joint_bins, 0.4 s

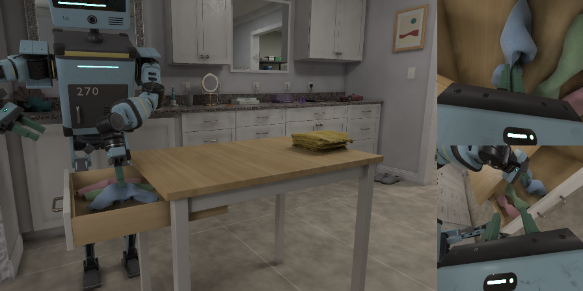R joints 88 65 -74 96 -48 54 -52, 510 -239 890, 10 83 -55, 88 -33 -34, 43. L joints 92 -6 -89 42 -126 67 -34, 633 -7 711, 29 6 -95, -96 0 -30, 4. Torso joints 405. Base. Camera 1630 -150 1017, -87 45 -18, 46 89 -1

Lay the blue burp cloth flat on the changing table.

128 128 128 128 128 128 128 98 136 126 130 133 131 138 131 14 128 128 128 128
